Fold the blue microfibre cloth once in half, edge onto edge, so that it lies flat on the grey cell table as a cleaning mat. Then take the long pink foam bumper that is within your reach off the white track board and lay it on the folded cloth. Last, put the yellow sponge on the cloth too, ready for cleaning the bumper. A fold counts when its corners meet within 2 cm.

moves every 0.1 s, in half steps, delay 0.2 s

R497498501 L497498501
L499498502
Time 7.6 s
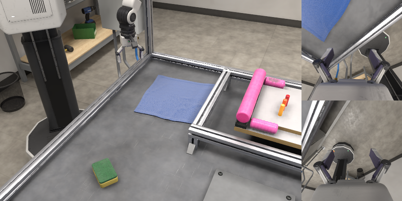C538 R336656426500600500405500469096e315558489 L468672551500600500405500469096e493559598

L503498497497496497500
L512500487493492495500
L520502476490488494500
L529502464487484490500
L534502453483480489500
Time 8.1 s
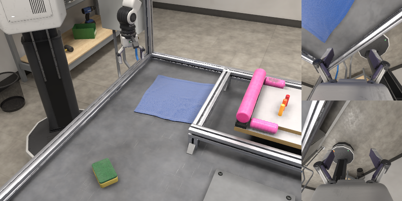C538 R336656426500600500405500469096e315558489 L470673549502600497406501466096e493559597

L540500443478476489500
R497500503 L541498435475474492500
L542498426473474493500
L538496421469474496500
L532496416468474500500
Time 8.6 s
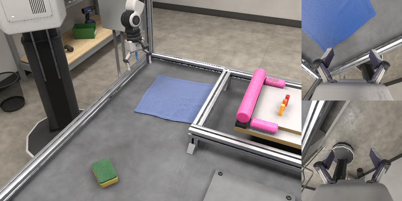C538 R336657426500600500405500469096e315558489 L480674534512598482415501448096e490557589

L523496416470478505500
L511498418474480511500
L501500423478482517500
L491506430483486521500
L482510437488488523500
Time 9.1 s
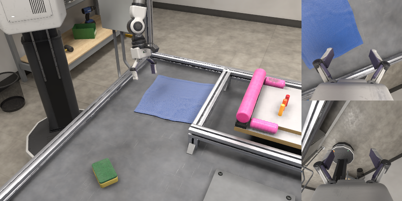C538 R336657426500600500405500469096e315558489 L487674513513592463428483433096e484555574

L476516447497488525500
L473520461505488526500
L472524474512488524500
L474526483518488520500
L477528493525488514500
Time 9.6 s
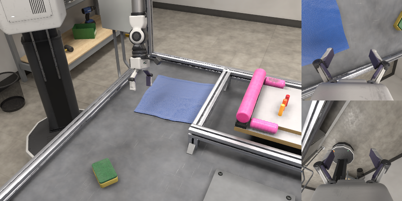C538 R336657426500600500405500469096e315558489 L482679499499592461442468425096e476558558

L481528499529486509500
L485526505528484505500
L491524507526484500500
L494520509523486496500
L497516507522488494500
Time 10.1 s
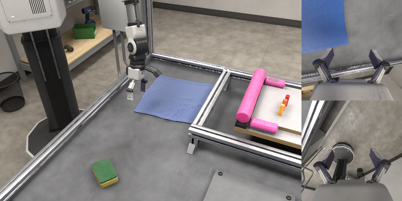C538 R335657426500600500405500469096e315558489 L477687497493598482454481413096e468564545

L499512508518488492500
L500508506514490493500
L500506506510494496500
L499504504506496496500
L499500502
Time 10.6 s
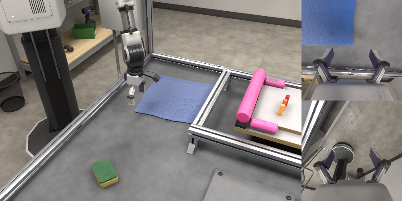C538 R335657426500600500405500469096e315558489 L477691499499600498463498407096e462568538

hold
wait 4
L497496503
hold
L497496503
hold
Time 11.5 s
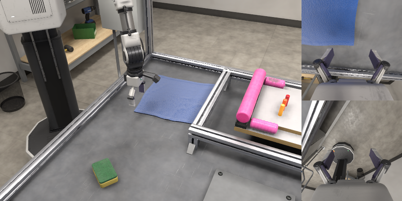C538 R335657426500600500405500469096e315558489 L477691499500600500464500407096e461569537

hold
L499510502500500500478
L499526502500500500460
L499536504500500500460
L499536504500500500460
L499534502500500500476
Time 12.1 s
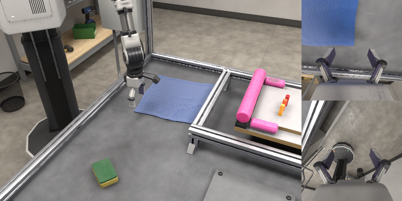C538 R335657426500600500405500469096e315558489 L477694499500600500464500407080e461571536

L499532502
L499528502
L499524504
L499522504
L499520502
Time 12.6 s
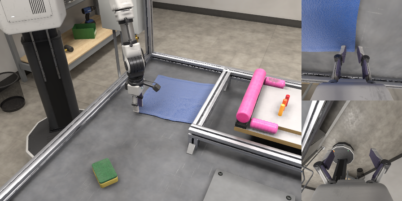C538 R335657426500600500405500469096e315558489 L477703499500600501464501407032e460579533

L497512501
hold
L499512502
hold
hold
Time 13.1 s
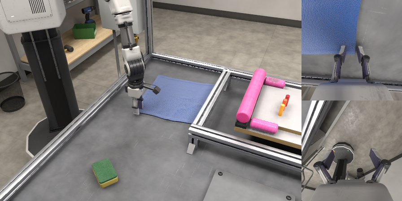C538 R335656426500600500405500469096e315558489 L477706499500600501464501407033e460582532

L500506506497500501491
L501504509497500501483
L502504512
L503504514497500501492
L503504514497500501492
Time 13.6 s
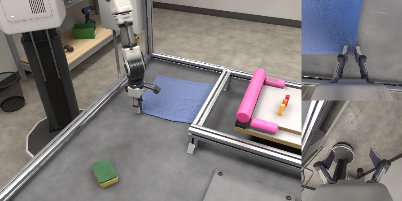C538 R335657426500600500405500469096e315558489 L477706500501600501464501407016e460582533

L503504514
L502504516
R499498502 L504502517
L503488519502500501500
L504468521
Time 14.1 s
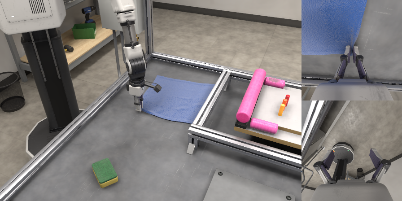C538 R335657426500600500405500469096e315558489 L478706502500600499464500407007e462581534

L509442527503500499495
L510426534
L513422544503500499500
L515422553504500500500
L519428559507500499500
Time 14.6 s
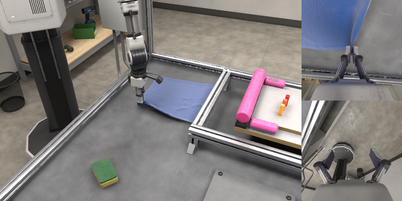C538 R336656426500600500405500469096e315558489 L481696508500600501464501407004e467571541

L523434567507500499500
L523442572507500499500
L523448576508500497500
L526458579510500497500
L527468584512498498500
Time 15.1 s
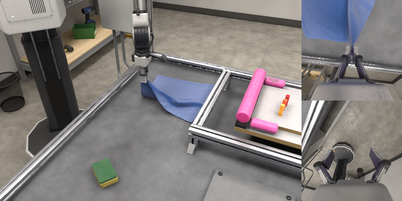C538 R335657426500600500405500469096e315558489 L486679522501600504464504407004e478557561

L528488587521498496500
L528506587532498491500
L527526582536500491500
L525538577536500491500
L522546569533498492500
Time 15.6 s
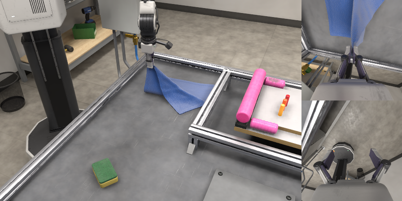C538 R335656426500600500405500469096e315558489 L493674543503599517465517408004e488557582

L517546559527498491500
L514544546515500495500
L509542536503500499500
L507544531497500503500
L507544526495500502500
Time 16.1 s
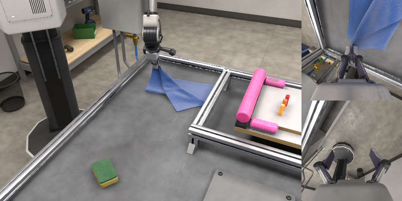C538 R336657426500600500405500469096e315558489 L499685558508592539467539414004e490567577

L506546522495500502500
R497500501 L505546519495500502500
L504544517495500502500
L502538516496500500500
L500522511
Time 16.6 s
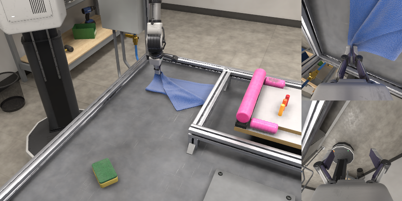C538 R335656426500600500405500469096e315558489 L501698565505593536466535413004e493575578

L498506506498500499500
hold
hold
hold
L499496502500500500528
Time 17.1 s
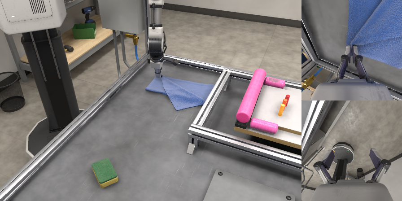C538 R335656426500600500405500469096e315558489 L502703566505594533466533412004e494579578

hold
L497498503
hold
hold
hold
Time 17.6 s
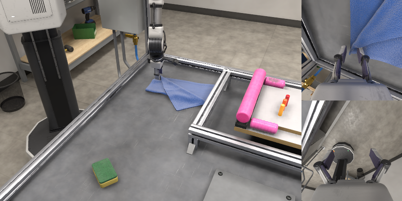C538 R335656426500600500405500469096e315558489 L502703567505594533466533412032e494579578

L497488501503500499500
L497468501510500497500
L500448496515504495500
L502434484515506495500
L506438468507514499500
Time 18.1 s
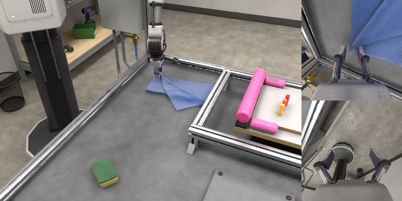C538 R336656426500600500405500469096e315558489 L502699566506593537466537413032e494577578

L513458451494522504500
L517478440483528510500
L520488433478530513500
L521492431476530512500
L522494429476530512500
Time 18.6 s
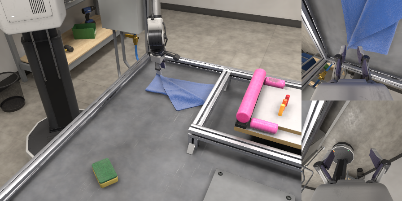C538 R335657426500600500405500469096e315558489 L505689555509594533451533419032e491570576

L519494430476530512500
L520494428476530512500
L522498425478532511500
L525502417484536507500
L528504408490538504500
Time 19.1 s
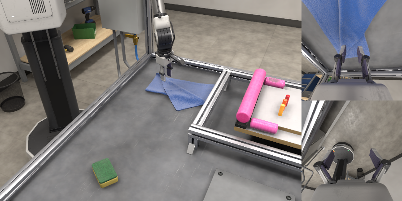C538 R335656426500600500405500469096e315558489 L511688536504599512428511431032e489569572

L527506405491538505500
L526508407491538505500
L524510413492536503500
L519508426492532503500
L514506443493524501500
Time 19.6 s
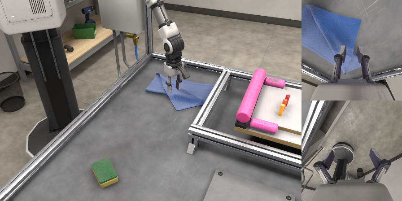C538 R335657426500600500405500469096e315558489 L519690513501600504410503457032e482578555

L507502466496516500500
hold
hold
hold
hold
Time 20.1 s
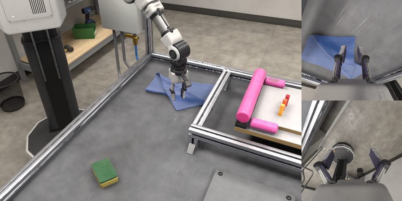C538 R335656426500600500405500469096e315558489 L522692502500600501404500472032e478589547

L497514501
L497530501
L496544499
L496548499
L496542500498500499500
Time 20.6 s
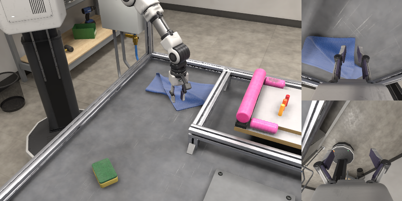C538 R335657426500600500405500469096e315558489 L522696502500600501404500472032e477592547

L497530503
L497522503
L497518503500500500492
L501510503
L505504504500500500484
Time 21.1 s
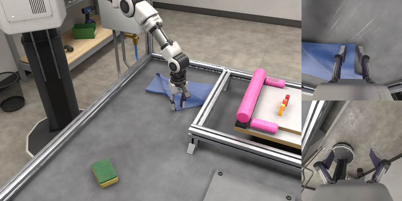C538 R335656426500600500405500469096e315558489 L522705502500600500404500472032e476602545

L507506505
L506506507500500500492
L508504507
L508504507
L510504508
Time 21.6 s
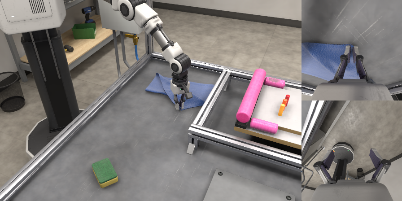C538 R335656426500600500405500469096e315558489 L524706502500600500404500472007e476605545

L509502510
L510488513500494500500
L513470516500486500500
L520446521500480500500
L521428528500474500500
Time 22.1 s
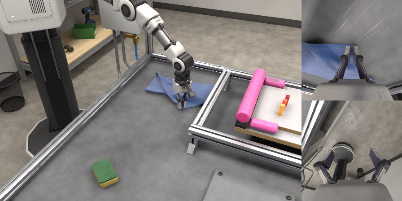C538 R335657426500600500405500469096e315558489 L527704503500600500405500469006e477606547

L525422534500470500500
L528426537500468500495
L531432540500466500500
L533436541500464500500
L534438544500462500500
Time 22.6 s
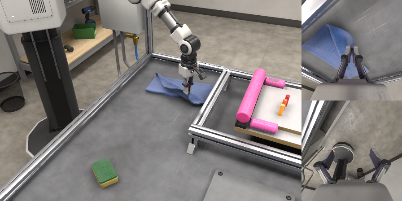C538 R335656426500600500405500469096e315558489 L534688511500600499415500447004e483591553

L535444548502462501500
L538456550503464499500
L540468551501466498500
L546482553499468497500
L548496558499470497500
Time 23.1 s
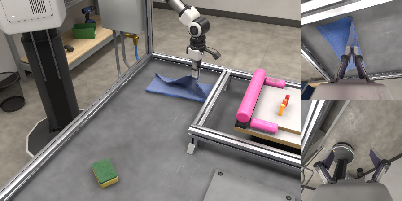C538 R335656426500600500405500469096e315558489 L544675522500600499436500423004e488582564

L550510557499472497500
L550518557500474496500
L546524551500476496500
L542530545499480493500
L532532534497488490500
